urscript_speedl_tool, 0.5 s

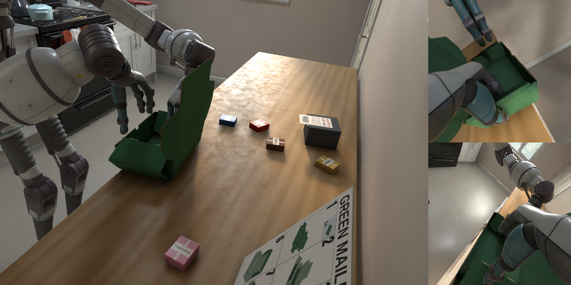R -197 407 784, 10 99 3, 27 -5 96, 101, tips 22 -9 153, 30 111 155, 6 114 154. L -87 513 938, 0 100 -1, 32 1 95, 43, tips 21 -28 155, 31 -90 156, 5 -92 156. Base. Camera 1416, 4 52 85, 100 -7 0

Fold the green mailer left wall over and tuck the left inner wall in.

speedl(in_tool([-0.004, 0.089, 0.011, -0.08, -0.15, 0.04]), a=5) # right
rq_move(56) # right
set_thumb([0.000, 0.000, 0.000]) # right
set_index([0.000, -0.016, 0.000]) # right
set_middle([0.000, -0.016, 0.000]) # right
speedl(in_tool([-0.065, -0.011, 0.000, 0.01, 0.00, 0.13]), a=5) # left
rq_move(197) # left
set_thumb([0.000, 0.000, 0.000]) # left
set_index([0.000, 0.002, 0.001]) # left
set_middle([0.000, 0.000, 0.000]) # left
set_base([0.000, 0.000, 0.000])
